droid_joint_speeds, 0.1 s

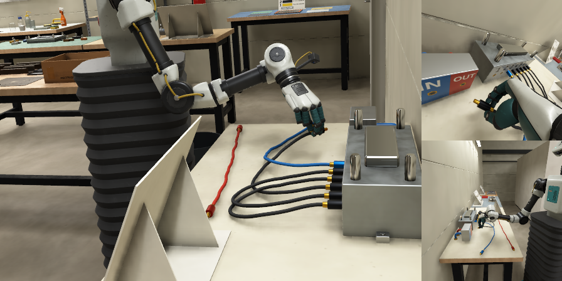R joints 16 11 92 -21 -87 70, 492 -388 79, 15 5 -99, 33 -94 0, 11, tips 15 31 124, 24 59 126, 8 56 125, -10 43 56, -22 42 51. Torso joints 447. Base. Camera 211 -1838 521, 0 96 -29, 100 -2 -9

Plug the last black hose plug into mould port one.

[-0.01, 0.01, 0.02, 0.01, -0.01, 0.00, 1.00, 0.000, 0.000, 0.000, 0.000, 0.000, 0.000, 0.000, 0.000, 0.000, 0.000, 0.000, 0.000, 0.000, 0.000, 0.000, 0.000, 0.000, 0.000, 0.00]
